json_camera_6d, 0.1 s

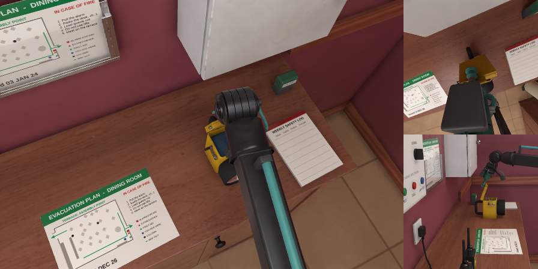R 48 -53 898, -11 1 99, 95 -28 11, 40. Camera 972, 7 -44 -90
{"arm": {"position": [0.048, -0.053, 0.898], "rotation": [-0.281, -0.959, -0.026, 0.954, -0.282, 0.106], "gripper": 0.040}}

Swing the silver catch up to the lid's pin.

{"arm": {"position": [0.056, -0.026, 0.896], "rotation": [-0.330, -0.943, 0.046, 0.943, -0.331, -0.022], "gripper": 0.040}}
